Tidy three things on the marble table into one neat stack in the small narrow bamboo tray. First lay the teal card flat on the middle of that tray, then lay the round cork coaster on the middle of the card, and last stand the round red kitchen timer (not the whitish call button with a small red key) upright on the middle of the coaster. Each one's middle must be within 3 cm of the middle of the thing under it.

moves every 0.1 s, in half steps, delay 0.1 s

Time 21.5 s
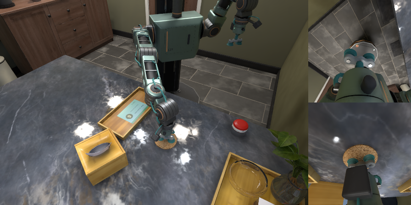C543 R509660364500600500596500471000e491601443 L602597465500600500402500479040e620524539

R498476501
R498452504
R495438510
R493444511
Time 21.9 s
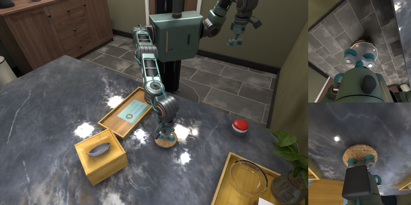C543 R509655365500600500596500471000e491597444 L602597465500600500402500479040e620524539

R495464510
R497484507
hold
hold
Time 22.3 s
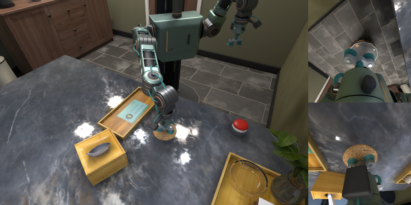C543 R508647367500600500596500471000e491589445 L602597465500600500402500479040e620524539

hold
R491500508500502500500
R481500519500506500500
R468498536500516500500
